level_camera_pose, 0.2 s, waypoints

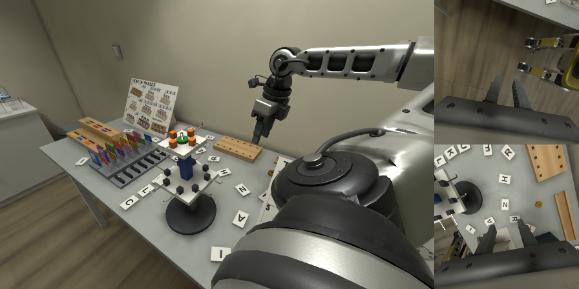R 133 261 452, -13 99 7, 68 4 73, 46. L -321 194 -35, 9 98 15, 87 0 -49, 26. Base. Head -58 33. Camera 1270, 0 54 84, 100 0 0
R533565363487599507568504573046 L420549241509598515587500451026 B500500500 E500500

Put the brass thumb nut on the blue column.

R542576366489599505555501584046
